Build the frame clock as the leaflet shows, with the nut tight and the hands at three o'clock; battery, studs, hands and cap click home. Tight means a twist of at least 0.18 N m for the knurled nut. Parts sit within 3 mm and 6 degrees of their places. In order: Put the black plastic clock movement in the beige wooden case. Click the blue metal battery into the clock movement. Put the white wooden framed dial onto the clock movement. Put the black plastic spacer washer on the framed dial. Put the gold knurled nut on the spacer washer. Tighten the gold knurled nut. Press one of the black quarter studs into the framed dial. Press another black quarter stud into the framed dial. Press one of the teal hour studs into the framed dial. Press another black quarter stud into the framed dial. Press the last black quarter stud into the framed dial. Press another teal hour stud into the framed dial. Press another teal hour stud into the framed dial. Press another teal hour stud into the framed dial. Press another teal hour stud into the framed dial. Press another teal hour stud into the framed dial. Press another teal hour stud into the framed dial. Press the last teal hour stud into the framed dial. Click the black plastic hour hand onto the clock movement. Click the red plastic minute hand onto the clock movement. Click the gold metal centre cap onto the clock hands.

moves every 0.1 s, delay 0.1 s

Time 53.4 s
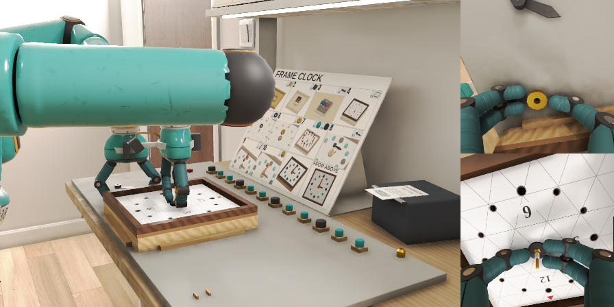C512 R473571466499600499471500596014t500482630i512515631m488513631e499511397 L444579495500600500598500522029t500524630i512478631m488477631e401494550

Rt500504498i500495497 L500501500t500496500i500504500m500504500
R500500500t500501499i500498499m500499499 Lt500495500i500505500m500505500
R500499500t500499500i500501500m500501500 Li500505500m500505500
Rt500498500i500502500m500503500 L500501500t500497500i500505500m500505500
R500496500t500496500i500504500m500504500 Lt500498500i500505500m500505500
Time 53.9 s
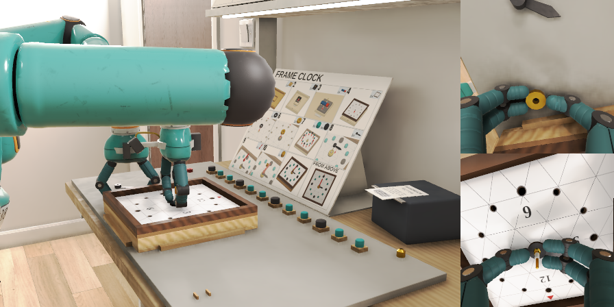C512 R473571466499600499471500596015t500482630i512515631m488513631e499511397 L444579495500600500598500522020t500519629i512482631m488482631e401494550

R500491500t500496500i500506500m500508500 Lt500502500i500501500m500505500
R500483500501500499500m500506500 Lt500501499i500501499m500501499
R501477500i500503500 Lt500498499i500502499m500501499
R507478499500504500500 L500496500t500495497i500503498m500502498
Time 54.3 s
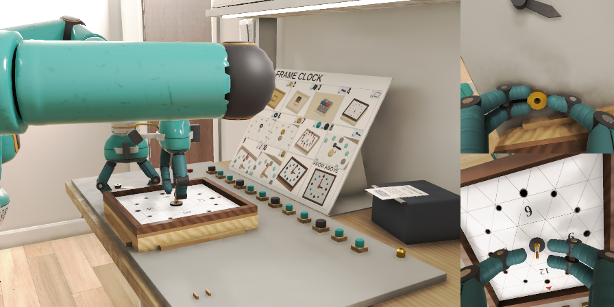C512 R472566466500600500471500596025t500478630i512521631m488520631e499509396 L444579495500600500598500522019t500520629i512484630m488484631e401494550

R516483496500510501500 L501489500500500501500t500497499i500502499m500501499
R532490492500520500500 L502479499500498501500t500496499i500503499m500503499
R546497489499529500500 L505470496500494500500
R555501487500534500500 L511462489500485500500
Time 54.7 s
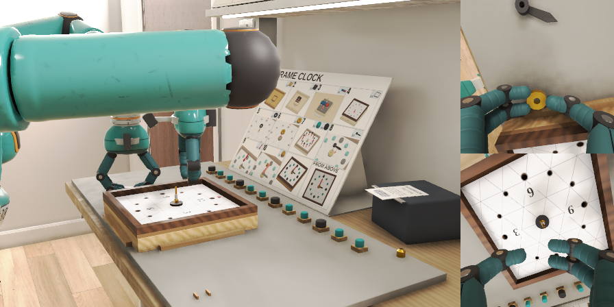C512 R482560464500600500492500600026t500478630i512521631m488521631e500505392 L444573495500600500597500524018t500519629i512484630m488484630e400491550

R559501486500537500500e503497479 L518459482501475500500i500504499e516477485
R561500486500538500500e502496483 L526470474501464501500e528480478
R561500486500538500500e501498489 L532484469500456501500t500496498m500504498e535488473
R561503485500538500500e501501493 L533495467500453501500i500505498e538494471
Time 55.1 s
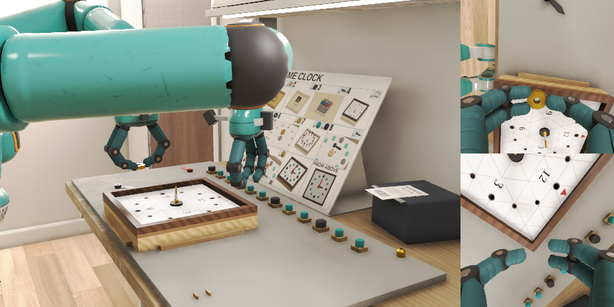C512 R508560457499600500546500589026t500478630i512521631m488521631e501504384 L453558486499600500578500563017t500519629i512484631m488484631e406483544

R560504486500537499500e500501498 L533499467501452500500m500505498
R552504488500532499500 L531501468501454500500
R541502490500526499500 L528501471500459500500
R524500495500516499500 L521505479500470499500
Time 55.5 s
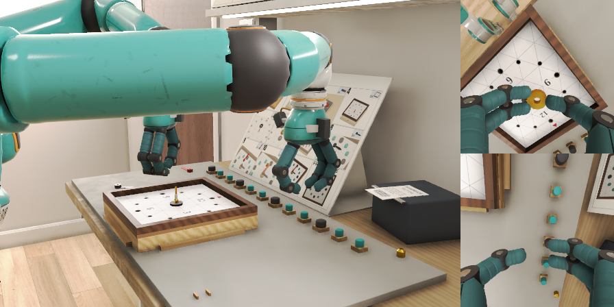C512 R532561451499600500584501554026t500478630i512521631m488521631e501505383 L467558472499600500520500598017t500519629i512485631m488485631e422481531

R510499498500507499500 L513511487500480499500
R503499500 L506509494500490499500
L502503498500497500500
hold
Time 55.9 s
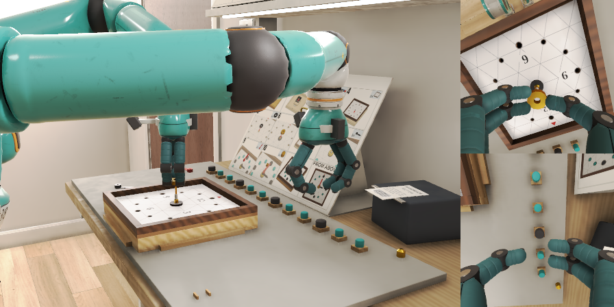C512 R536561450500600500589500545026t500478630i512521631m488521631e501505384 L472561467499600500495500600017t500519629i512485631m488485631e428482524

hold
hold
L500502501
L500504500
L500505500
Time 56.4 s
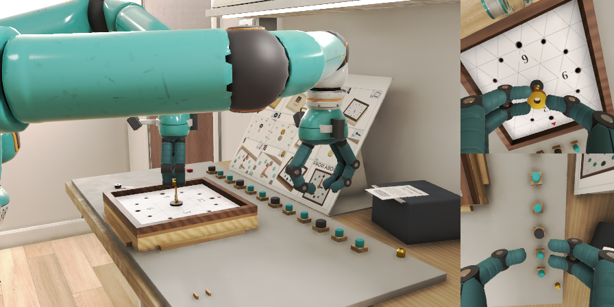C512 R536561450500600500589500545026t500478630i512521631m488521631e501505384 L472561467499600500495500600017t500519629i512485631m488485631e429483524

L500506500500500501500
L500506500
L500506500
L500506500
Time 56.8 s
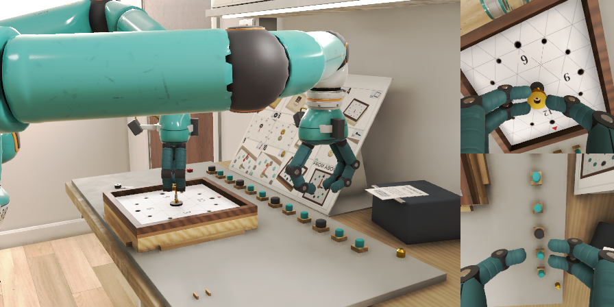C512 R536561450500600500589500545026t500478630i512521631m488521631e501505384 L472564467498600500495500600017t500519629i512485631m488485631e429484524

L500506500
L500505500
L500505500
L500506500
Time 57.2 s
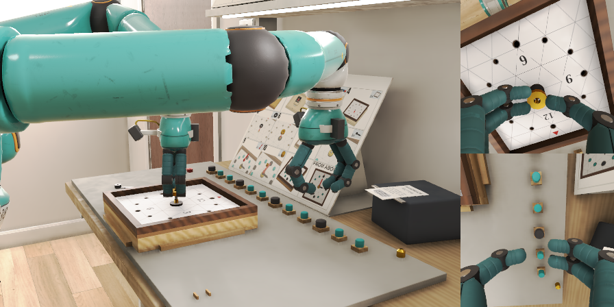C512 R536561450500600500589500545026t500478630i512521631m488521631e501505384 L472566467498600500495500600017t500519629i512485631m488485631e430485524

L500506500
L500505500
L500505500
L500505500
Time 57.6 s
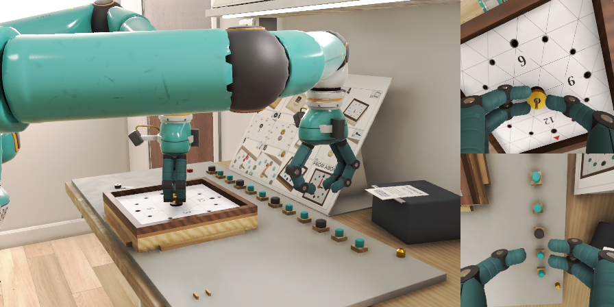C512 R536561450500600500589500545026t500478630i512521631m488521631e501505384 L472568467498600500495500600017t500519629i512485631m488485631e430487523

L500505500
L500500500
hold
hold
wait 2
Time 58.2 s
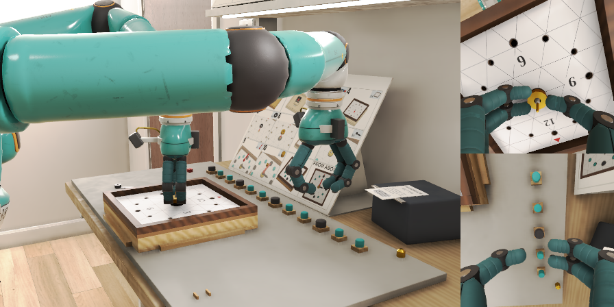C512 R536561450500600500589500545026t500478630i512521631m488521631e501505384 L472569467498600500495500600017t500519629i512485631m488485631e430487523

hold
L500500500500506500500t500494498i500505497
L500500500500513500500t500493497i500506496m500506497
L500500500500524500500i500507496
L500500500500536500500
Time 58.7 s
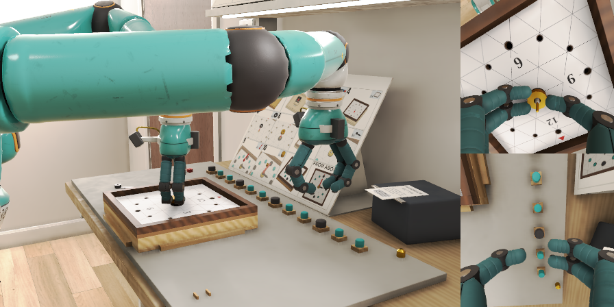C512 R536561450500600500589500545026t500478630i512521631m488521631e501505384 L472569467498600500509500600017t500519629i512485631m488485631e430488524

L500500500499547500500
L500500500499554500500
L500500500499558499500e500503501
L500500500499559499500
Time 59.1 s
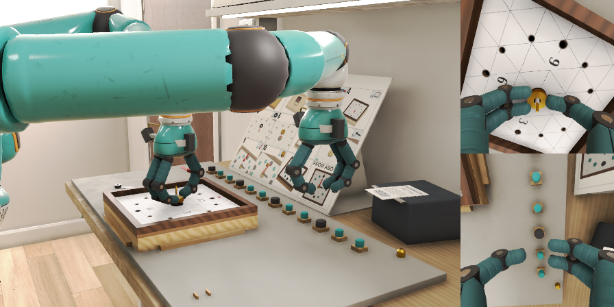C512 R536561450500600500589500545026t500478630i512521631m488521631e501505384 L472569467499600501572500569017t500519629i512485631m488485631e431490524

L500500500500559500500
L501500500500559500500
L501500500499560500500
L501500500499560500500e499502502
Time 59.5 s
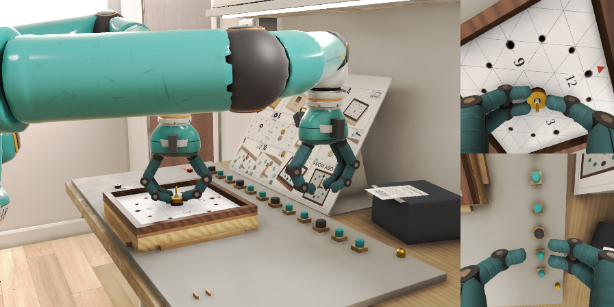C512 R536561450500600500589500545026t500478630i512521631m488521631e501505384 L472569467500600502599500489017t500519629i512485631m488485631e431492525

L500500500499559499500
L500500500499559499500
L501500500500559500500
L501500499500559500500e500504501
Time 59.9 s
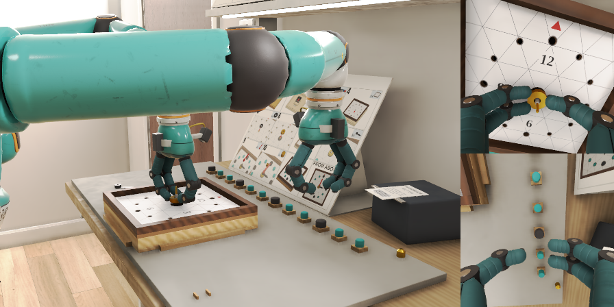C512 R536561450500600500589500545026t500478630i512521631m488521631e501505384 L472569467501600501555500416017t500519629i512485631m488485631e430494526

L500500499499559499500
L500500500499559499500
L500500500499560500500e499503502
L500500499500560500500
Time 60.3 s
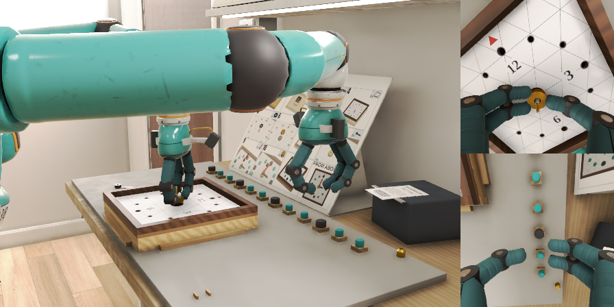C512 R536561450500600500589500545026t500478630i512521631m488521631e501505384 L472569467502600499481500402017t500519629i512485631m488485631e430497527

L500500499500559500500
L500500499499559500500
L500500500499559500500e500501500
L500500500499559499500
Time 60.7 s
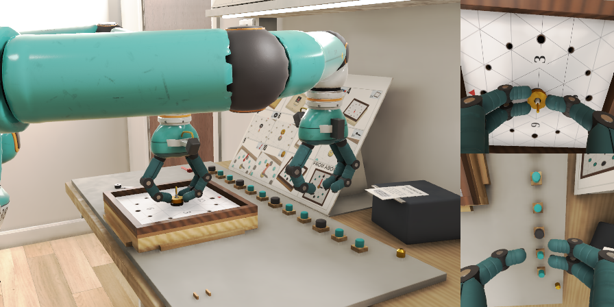C512 R536561450500600500589500545026t500478630i512521631m488521631e501505384 L472570467500600498407500462017t500519629i512485631m488485631e430498528

L500500500499558499500
L499500500500554500500
L500500500500538500500
L500500500500521500500
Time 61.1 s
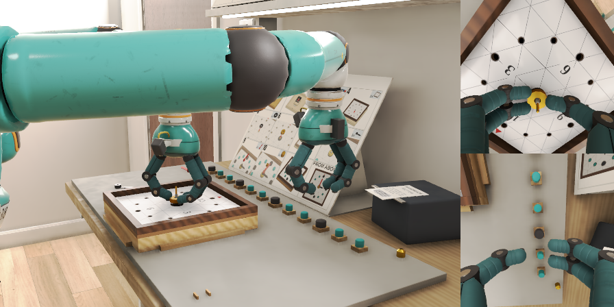C512 R536561450500600500589500545026t500478630i512521631m488521631e501505384 L472570467500600499406500534017t500519629i512485631m488485631e430500528

L500500500500513500500
L500500500500511500500
L500500500500510500500
L499500500500510500500
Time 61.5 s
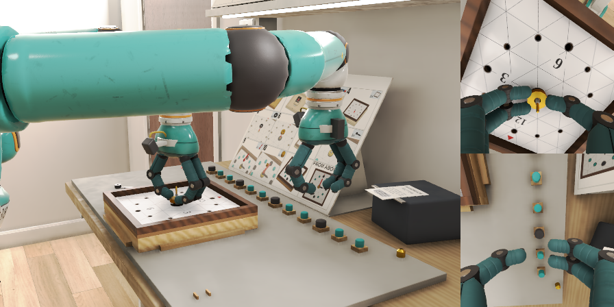C512 R536561450500600500589500545026t500478630i512521631m488521631e501505384 L472570467499600499419500558017t500519629i512485631m488485631e430500528

L500500500500508500500
L500500500500504500500
L500500500500502500500
L500500500500502500500
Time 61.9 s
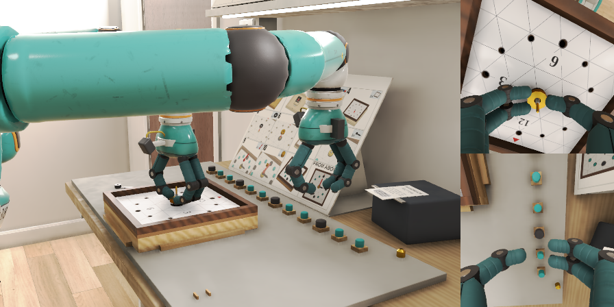C512 R536561450500600500589500545026t500478630i512521631m488521631e501505384 L472570467499600499424500565017t500519629i512485631m488485631e430500528

L500500500500502500500
L500500500500502500500t500495498i500505497m500505497
L500500500500500500500t500498499i500502499m500502499
L500500500500496500500t500501500i500499500m500499500e499496501
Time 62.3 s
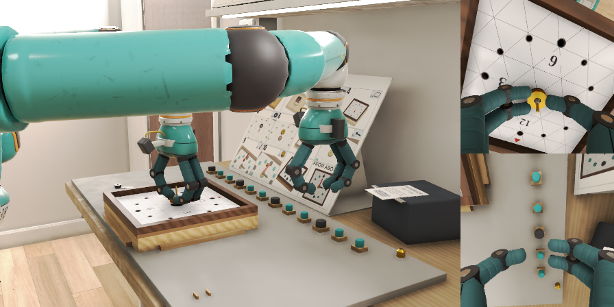C512 R536561450500600500589500545026t500478630i512521631m488521631e501505384 L472570467499600499426500568017t500519629i512485631m488485631e430501528

L500500500500487500500t500502500i500498500m500498500
L500500500500477500500t500504500i500496500m500496500
L500500500500464500500t500504500i500495500m500495500
L500500500500453500500t500504500
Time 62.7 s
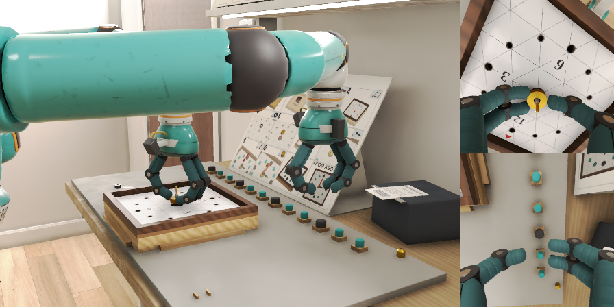C512 R536561450500600500589500545026t500478630i512521631m488521631e501505384 L472570467499600499412500547022t500522629i512482631m488482631e430500528

L500500500500446500500t500501500i500497500m500497500e500495499
L501500500501442500500
L501500500501441501500t500499500
L500500500500441501500
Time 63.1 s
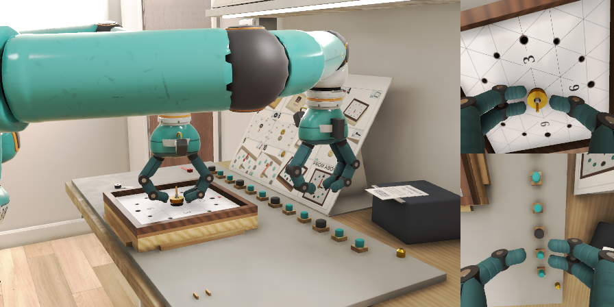C512 R536561450500600500589500545026t500478630i512521631m488521631e501505384 L472570467501600499402500479028t500524629i512479631m488479631e430498528

L500500500500441500500
L500500500501441500500e500494499
L500500500501441500500
L500500500501441500500
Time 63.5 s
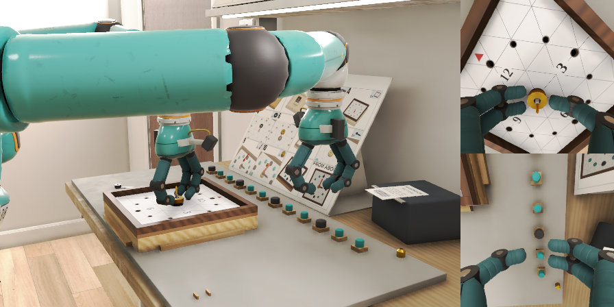C512 R536561450500600500589500545026t500478630i512521631m488521631e501505384 L472570467501600500464500407027t500523629i512479631m488479631e430497527

L500500501500441500500
L500500501500440500500e500495499
L500500500501440501500
L499500500501441501500
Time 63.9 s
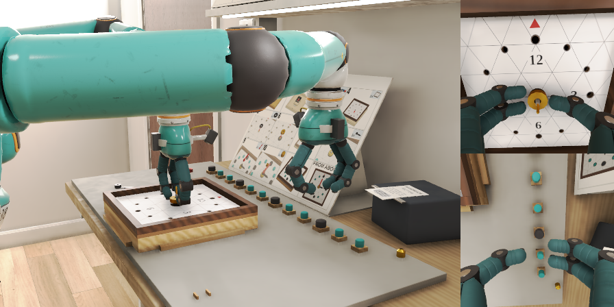C512 R536561450500600500589500545026t500478630i512521631m488521631e501505384 L472570467502600501550500413027t500523629i512479631m488479631e430495527

L500500500501441500500e501494497
L500500500500441500500
L500500500500441500500
L499500500501441500500
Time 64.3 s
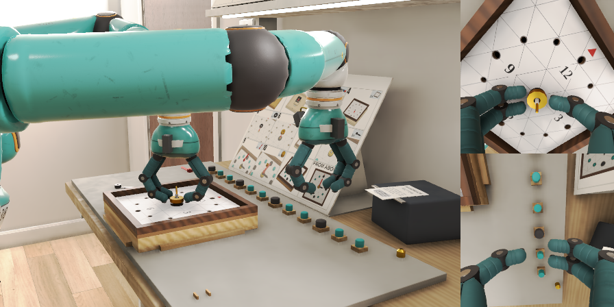C512 R536561450500600500589500545026t500478630i512521631m488521631e501505384 L472570467501600501596500472027t500523629i512479631m488479631e430493525

L499500500501441501500e500493498
L500500500500441501500
L500500500501440500500
L500500500501441500500
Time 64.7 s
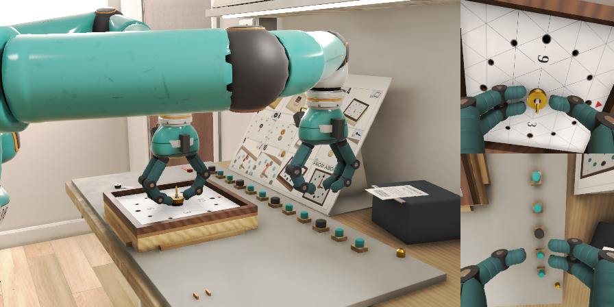C512 R536561450500600500589500545026t500478630i512521631m488521631e501505384 L472570467499600501576500565027t500523629i512479631m488479631e430491525

L500500499500446500500e500494498
L500500500500453500500
L499500500500464501500
L500500500500476500500
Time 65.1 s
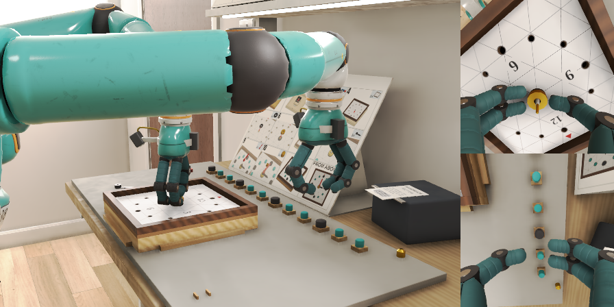C512 R536561450500600500589500545026t500478630i512521631m488521631e501505384 L472570467499600500511500599027t500523629i512479631m488479631e430489524

L501500500500488500500
L500500500500496500500
hold
hold
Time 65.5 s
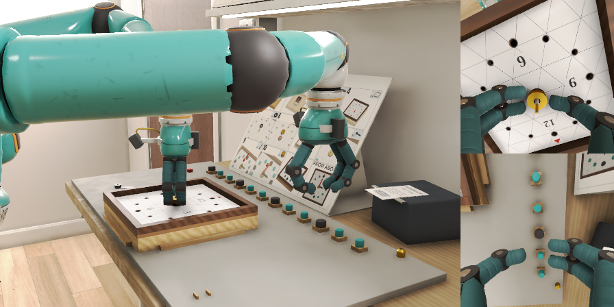C512 R536561450500600500589500545026t500478630i512521631m488521631e501505384 L472570467498600500495500600027t500523629i512479631m488479631e430488524

L501501500t500496500i500504500m500504500
Lt500495500i500505500m500505500
Li500505500m500505500
L500501499500502500500t500499500i500505500m500505500
L500500499500509500500t500502500i500501500m500505500
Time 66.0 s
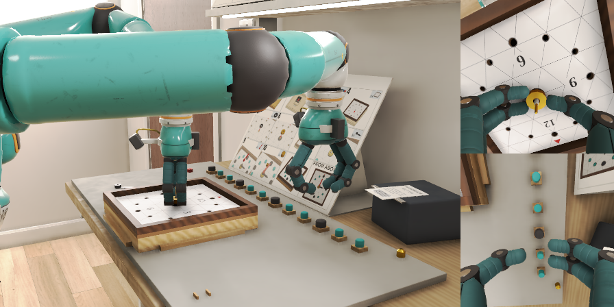C512 R536561450500600500589500545026t500478630i512521631m488521631e501505384 L472570467498600500495500600021t500520629i512482631m488482631e430488524

L500500500500518500500m500505500
L500501500500531500500t500499499i500501499m500501499
L500501500500542500500t500495498i500504498m500501498e501501499
L499500501500551500500t500493497i500505498m500502498
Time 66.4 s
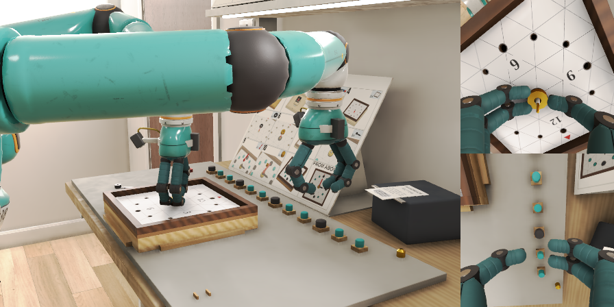C512 R536561450500600500589500545026t500478630i512521631m488521631e501505384 L472570467499600500522500598019t500521629i512484631m488487631e431490524

L499500501499556500500t500495498m500502499
L500500500499558500500t500494498i500505498m500504499
L500500500500559500500i500506498
L500500500500560499500t500493497i500507497m500505498e500504501
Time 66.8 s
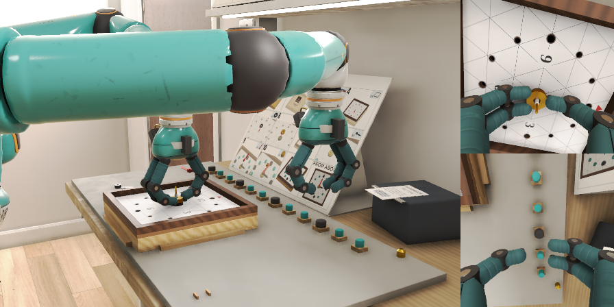C512 R536561450500600500589500545026t500478630i512521631m488521631e501505384 L472570467499600501585500552016t500519629i512485630m488486630e431492524

L500500500499560500500
L501500501499559500500
L501500501499559500500e499502502
L501500501499559499500
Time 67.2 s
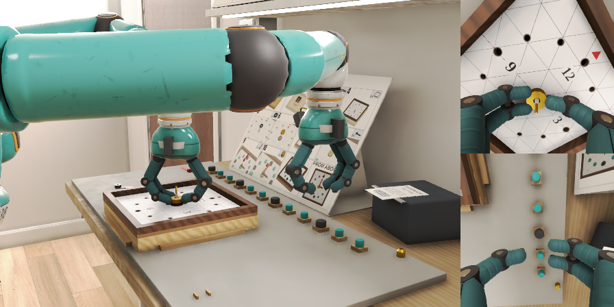C512 R536561450500600500589500545026t500478630i512521631m488521631e501505384 L472570467500600502597501477015t500518629i512485630m488487630e431494525

L501500500499559499500
L500500500500559500500
L500500500500559500500
L501500500499559500500e499502502
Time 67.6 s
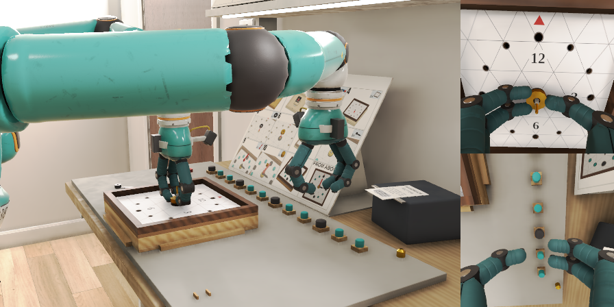C512 R536561450500600500589500545026t500478630i512521631m488521631e501505384 L472570467501600501535501406015t500518629i512485630m488487630e430496526

L501500500499560500500
L501500499499560499500
L500500499499559500500
L500500499500559500500e500501500
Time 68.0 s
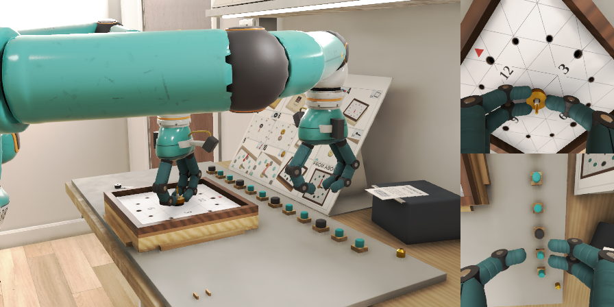C512 R536561450500600500589500545026t500478630i512521631m488521631e501505384 L472570467502600499450500414015t500518629i512485630m488487630e430497527

L500500499500559500500
L500500499499559500500
L500500499499557500500
L500500499499542500500
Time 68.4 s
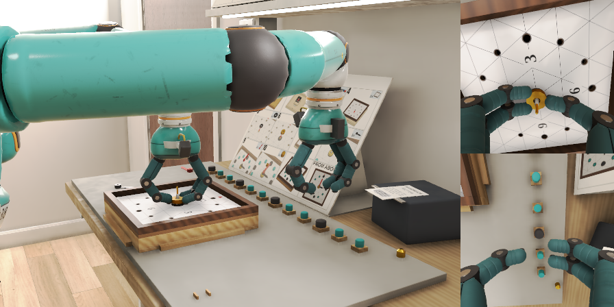C512 R536561450500600500589500545026t500478630i512521631m488521631e501505384 L472570467500600499401500483015t500518629i512485630m488487630e430499528

L500500499500527500500
L500500499500519500500
L499500499500517500500e500498500
L499500499500517500500
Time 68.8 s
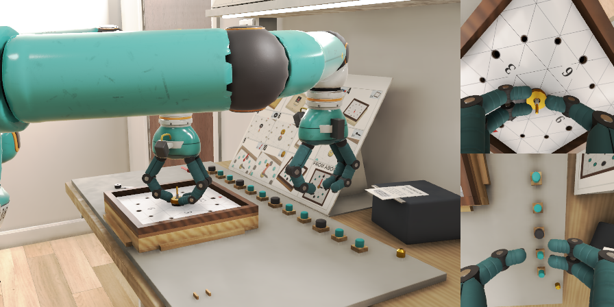C512 R536561450500600500589500545026t500478630i512521631m488521631e501505384 L472570467500600499405500531015t500518629i512485630m488487630e430500528

L500500499500517500500
L500500499500514500500
L500500499500510500500
L500500499500509500500
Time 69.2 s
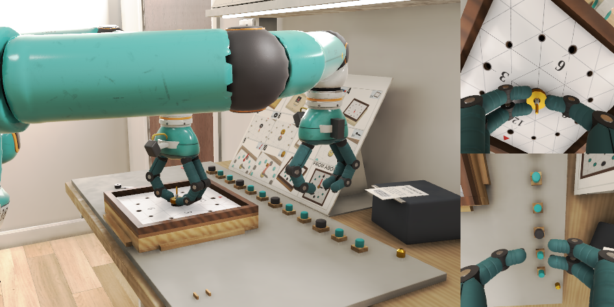C512 R536561450500600500589500545026t500478630i512521631m488521631e501505384 L472570467499600499415500553015t500518629i512485630m488487630e430500528

L500500499500508500500
L500500499500508500500
L500500499500508500500
L500500499500506500500
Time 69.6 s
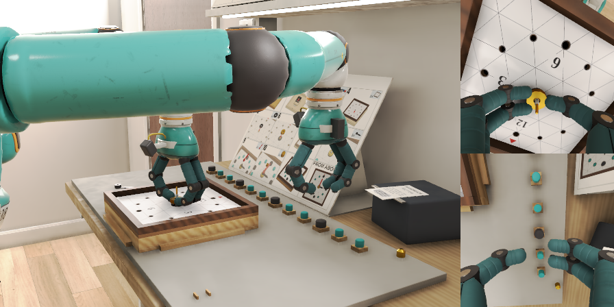C512 R536561450500600500589500545026t500478630i512521631m488521631e501505384 L472570467499600499422500563015t500518629i512485630m488487630e430500527

hold
L500500499500501500500
hold
L499500499500501500500
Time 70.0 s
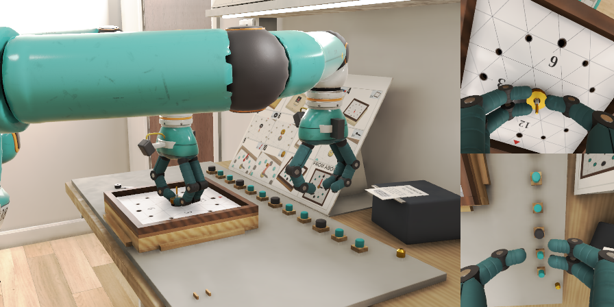C512 R536561450500600500589500545026t500478630i512521631m488521631e501505384 L472570467499600499426500567015t500518629i512485630m488487630e430500527

Lt500495498i500505498m500503499
L500500499500499500500t500498499i500502499m500501499
L500500500500496500500t500501500i500499500m500499500
L500500500500487500500t500502500i500498500m500498500
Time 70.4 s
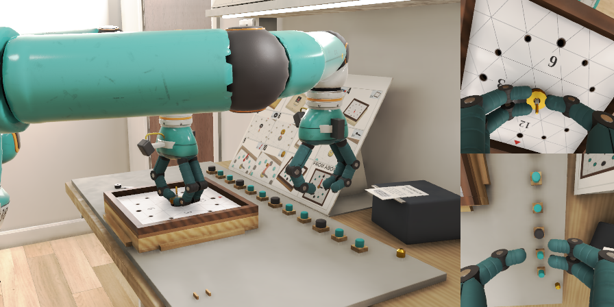C512 R536561450500600500589500545026t500478630i512521631m488521631e501505384 L472570467499600499426500568015t500519629i512485630m488487630e430500527

L500500500500476500500t500503500i500496500m500497500
L500500500500463500500t500504500i500495500m500496500e500494499
L500500500500452500500t500504500i500494500m500493500
L500500500501446501500i500496500m500493500
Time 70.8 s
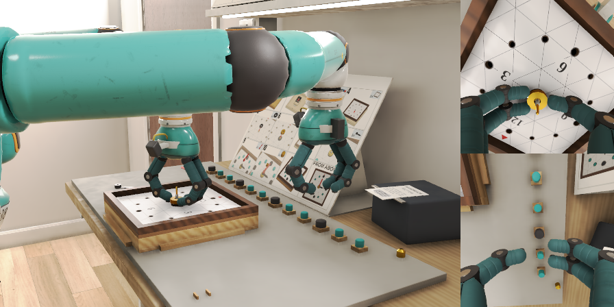C512 R536561450500600500589500545026t500478630i512521631m488521631e501505384 L472570467500600499412500547021t500521629i512483631m488484630e430499528

L500500500501443501500t500499500i500498500m500496500
L500500500501441500500t500499500m500499500
L500500501500440500500
L500500501500440500500e499493500
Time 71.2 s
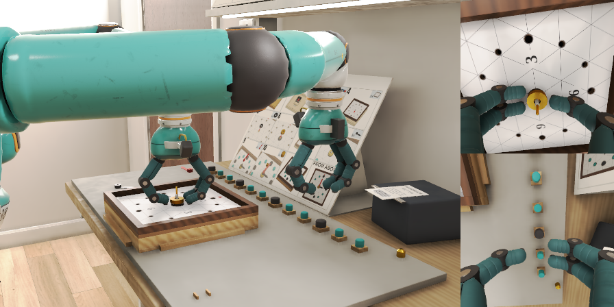C512 R536561450500600500589500545026t500478630i512521631m488521631e501505384 L472570467500600499405500469028t500524629i512478631m488478630e430498527

L500500500501441500500
L500500500501441500500
L500500500500441500500
L500500501500441500500
